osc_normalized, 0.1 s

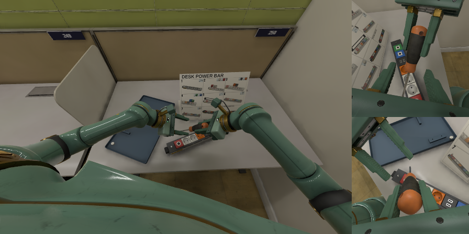R 395 -9 979, 11 64 -76, 98 -19 -2, 33. L 386 52 980, 34 -75 -57, -94 -19 -30, 55. Base. Head 16 54. Camera 116 20 1425, 56 16 -81, 27 -96 0

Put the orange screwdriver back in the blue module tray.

[-0.002, -0.004, 0.003, 0.000, 0.000, 0.000, 0.58, 0.029, -0.059, -0.045, 0.000, 0.000, 0.000, 0.01, 0.000, 0.000, 0.000, 0.000, 0.000]
